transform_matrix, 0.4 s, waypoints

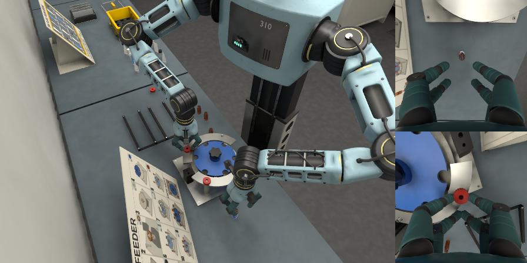R 327 -91 942, 0 0 -100, 75 -66 0, 21, tips 19 -19 130, 19 19 130, -19 6 130, -19 -5 130. L 390 208 964, 0 0 -100, -95 31 0, 40, tips 19 28 131, 19 -29 131, -19 -28 131, -19 28 131. Base. Camera 742 396 1753, -46 -47 -76, -70 71 -2
right matrix: 0.662 0.750 -0.003 0.327 0.750 -0.662 -0.003 -0.091 -0.004 0.000 -1.000 0.942; gripper: 0.021; thumb: 0.019 -0.019 0.130; index: 0.019 0.019 0.130; middle: -0.019 0.006 0.130; ring: -0.019 -0.005 0.130
left matrix: -0.310 -0.951 0.001 0.390 -0.951 0.310 -0.001 0.208 0.001 -0.001 -1.000 0.964; gripper: 0.040; thumb: 0.019 0.028 0.131; index: 0.019 -0.029 0.131; middle: -0.019 -0.028 0.131; ring: -0.019 0.028 0.131
base: 0.000 0.000 0.000

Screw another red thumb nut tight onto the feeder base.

right matrix: 0.894 0.449 0.003 0.324 0.449 -0.894 -0.001 -0.085 0.002 0.002 -1.000 0.942; gripper: 0.006; thumb: 0.019 -0.006 0.125; index: 0.019 -0.001 0.122; middle: -0.019 -0.013 0.119; ring: -0.019 0.015 0.119
left matrix: -0.310 -0.951 0.001 0.390 -0.951 0.310 -0.002 0.208 0.001 -0.001 -1.000 0.964
